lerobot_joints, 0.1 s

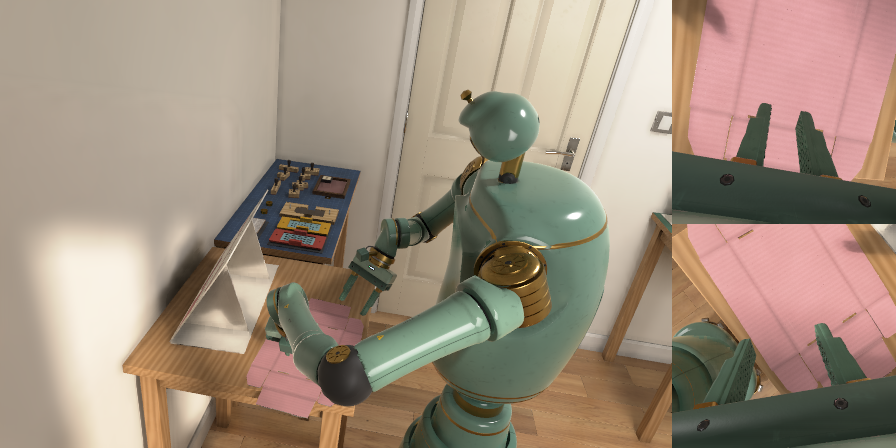R joints 28 37 -55 140 62 -107 40, 341 -84 120, 37 34 -87, 87 -45 20, 58. L joints 72 33 -89 94 102 -72 -17, 457 70 67, -4 -37 -93, -100 10 0, 25. Torso joints 340. Base. Camera 291 999 910, 10 -88 -46, -98 -15 9
{"right_j1.pos": 28.5, "right_j2.pos": 37.2, "right_j3.pos": -54.6, "right_j4.pos": 140.2, "right_j5.pos": 62.1, "right_j6.pos": -107.2, "right_j7.pos": 40.3, "right_grip.pos": 52, "left_j1.pos": 72.4, "left_j2.pos": 32.8, "left_j3.pos": -89.4, "left_j4.pos": 94.4, "left_j5.pos": 101.5, "left_j6.pos": -72.0, "left_j7.pos": -16.5, "left_grip.pos": 23, "t1.pos": 339.6, "forward.pos": 0.0, "left.pos": 0.0, "turn_left.pos": 0.0}

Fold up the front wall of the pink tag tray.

{"right_j1.pos": 28.9, "right_j2.pos": 35.8, "right_j3.pos": -61.5, "right_j4.pos": 138.7, "right_j5.pos": 62.7, "right_j6.pos": -105.9, "right_j7.pos": 27.8, "right_grip.pos": 57, "left_j1.pos": 72.4, "left_j2.pos": 32.8, "left_j3.pos": -89.4, "left_j4.pos": 94.4, "left_j5.pos": 101.5, "left_j6.pos": -72.0, "left_j7.pos": -16.5, "left_grip.pos": 23, "t1.pos": 339.6, "forward.pos": 0.0, "left.pos": 0.0, "turn_left.pos": 0.0}
